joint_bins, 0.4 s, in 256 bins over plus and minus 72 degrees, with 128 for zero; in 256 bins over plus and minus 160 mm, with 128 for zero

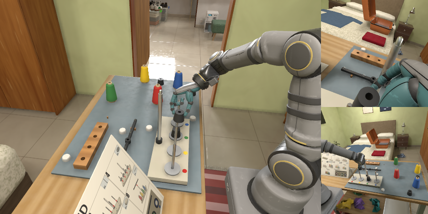R joints 41 8 -20 116 55 64 -71, 352 -221 207, 8 46 -88, 99 -17 0, 17, tips 13 18 105, 13 58 105, 5 37 53. Torso joints 530. Base. Camera 362 376 662, 8 -80 -59, -99 -11 3

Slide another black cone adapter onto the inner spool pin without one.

126 126 130 134 130 122 126 7 128 128 128 128 128 128 128 128 128 128 128 128 128
